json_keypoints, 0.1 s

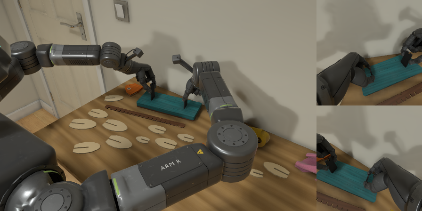R 676 -104 77, -7 41 -91, 99 17 0, 11, tips 15 28 124, 15 66 126, 7 43 75, -10 40 66, -21 39 60. L 649 43 78, 7 -42 -91, -99 -17 0, 11, tips 15 -29 124, 16 -66 126, 7 -44 70, -10 -41 62, -21 -40 56. Base. Camera -17 -486 604, 65 49 -59, 58 -82 -4
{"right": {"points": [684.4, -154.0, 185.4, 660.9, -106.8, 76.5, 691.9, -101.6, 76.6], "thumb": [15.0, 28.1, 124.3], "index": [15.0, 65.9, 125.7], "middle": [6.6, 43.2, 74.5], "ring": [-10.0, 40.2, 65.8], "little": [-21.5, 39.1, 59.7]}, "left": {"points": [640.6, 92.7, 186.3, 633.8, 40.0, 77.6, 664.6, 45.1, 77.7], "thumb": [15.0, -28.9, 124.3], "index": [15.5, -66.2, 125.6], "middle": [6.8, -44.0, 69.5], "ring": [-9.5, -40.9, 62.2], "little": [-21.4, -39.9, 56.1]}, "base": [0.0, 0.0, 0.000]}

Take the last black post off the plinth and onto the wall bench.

{"right": {"points": [684.5, -154.4, 185.7, 662.0, -107.0, 76.7, 691.1, -102.1, 76.8], "thumb": [15.1, 29.5, 124.1], "index": [15.4, 64.6, 125.3], "middle": [6.6, 43.2, 72.0], "ring": [-10.0, 40.2, 63.3], "little": [-21.0, 39.1, 57.1]}, "left": {"points": [640.7, 92.7, 186.2, 639.4, 40.8, 77.6, 659.1, 44.2, 77.6], "thumb": [15.2, -32.9, 123.2], "index": [16.1, -61.9, 124.9], "middle": [6.7, -44.0, 69.4], "ring": [-9.6, -41.3, 61.8], "little": [-21.2, -39.8, 56.1]}, "base": [0.0, 0.2, 0.000]}
